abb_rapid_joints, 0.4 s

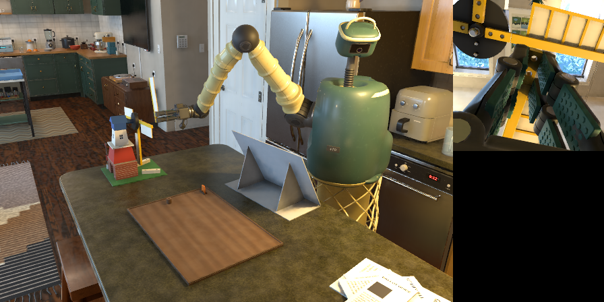R joints 141 13 -65 128 -29 85 -131, 516 -775 292, 88 -48 -2, 47 86 20, 13. Torso joints 653. Base. Camera 1878 414 797, -80 -48 -36, -51 86 0
MoveAbsJ [140.7,12.7,-65.2,128.1,-28.8,85.0,-131.3], vmax, fine, tool0;
g_MoveTo 12.7;
Set_torso [652.8];
Set_base [0.0,0.0,0.0];

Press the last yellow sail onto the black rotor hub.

MoveAbsJ [138.8,18.6,-67.7,119.1,-27.7,85.2,-132.1], vmax, fine, tool0;
g_MoveTo 0.0;
